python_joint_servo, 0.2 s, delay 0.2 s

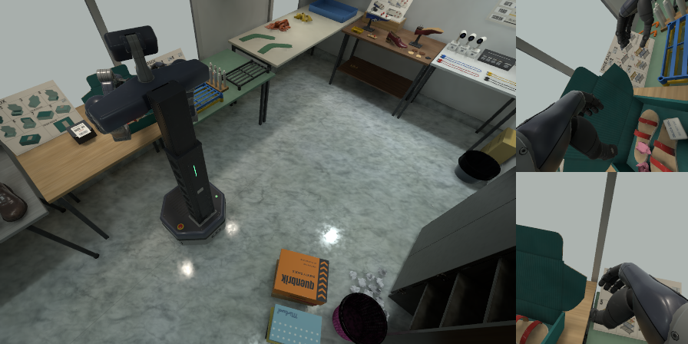R joints 28 20 4 110 46 -76 -6, 532 -275 1028, 44 47 -76, 89 -16 42, 45, tips 15 17 124, 21 77 125, 4 77 125, -13 77 121, -27 79 109. L joints -20 42 -10 102 5 -95 -13, 519 -25 1047, 28 6 -96, -72 67 -17, 73, tips 15 -3 124, 21 -91 125, 4 -90 125, -13 -92 122, -28 -92 108. Torso joints 596. Base. Camera -930 407 1976, 36 -47 -80, -75 -66 5
right.servo_j([0.492, 0.345, 0.064, 1.911, 0.803, -1.331, -0.109])
right.gripper.move(0.045)
right.move_thumb(0.015, 0.017, 0.124)
right.move_index(0.021, 0.077, 0.125)
right.move_middle(0.004, 0.077, 0.125)
right.move_ring(-0.013, 0.077, 0.121)
right.move_little(-0.027, 0.079, 0.109)
left.servo_j([-0.350, 0.729, -0.169, 1.783, 0.088, -1.655, -0.233])
left.gripper.move(0.073)
left.move_thumb(0.015, -0.003, 0.124)
left.move_index(0.021, -0.091, 0.125)
left.move_middle(0.004, -0.090, 0.125)
left.move_ring(-0.013, -0.092, 0.122)
left.move_little(-0.028, -0.092, 0.108)
torso.move(0.596)
base.move(0.000, 0.000, 0.000)

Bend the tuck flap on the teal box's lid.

right.servo_j([0.395, 0.436, 0.047, 1.889, 0.662, -1.301, 0.232])
right.move_thumb(0.015, 0.016, 0.124)
right.move_middle(0.004, 0.076, 0.125)
right.move_little(-0.027, 0.080, 0.109)
left.servo_j([-0.370, 0.913, -0.189, 1.788, -0.135, -1.739, -0.147])
left.move_thumb(0.015, -0.002, 0.124)
left.move_little(-0.028, -0.093, 0.109)
